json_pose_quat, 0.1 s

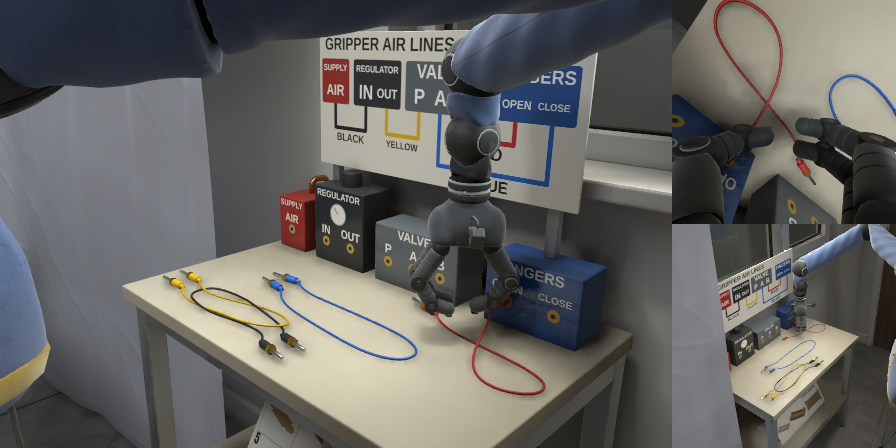R 661 -444 48, 1 1 -100, -34 94 0, 23, tips 0 -23 159, 15 22 160, -15 22 160. Camera -192 -627 447, 87 40 -29, 42 -91 -1
{"arm": {"position": [0.661, -0.444, 0.048], "rotation": [0.005, -0.174, 0.985, 0.003], "gripper": 0.023, "thumb": [0.000, -0.023, 0.159], "index": [0.015, 0.022, 0.160], "middle": [-0.015, 0.022, 0.160]}}

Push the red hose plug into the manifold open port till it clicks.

{"arm": {"position": [0.665, -0.445, 0.045], "rotation": [0.005, -0.173, 0.985, 0.001], "thumb": [0.000, -0.024, 0.159], "index": [0.015, 0.023, 0.160]}}
